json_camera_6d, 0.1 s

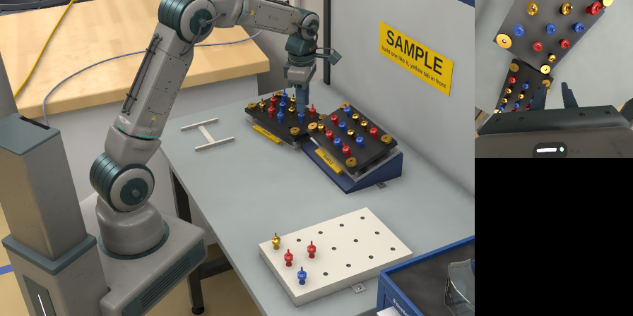R 172 -143 1688, 7 83 55, -34 54 -77, 29. Base. Camera 1782, -7 -83 -55
{"arm": {"position": [0.172, -0.143, 1.688], "rotation": [0.937, 0.135, -0.322, -0.342, 0.541, -0.768], "gripper": 0.029}, "base": [0.000, 0.000, 0.000]}

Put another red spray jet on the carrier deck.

{"arm": {"position": [0.168, -0.109, 1.627], "rotation": [0.937, 0.137, -0.322, -0.343, 0.536, -0.771], "gripper": 0.029}, "base": [0.000, 0.000, 0.000]}
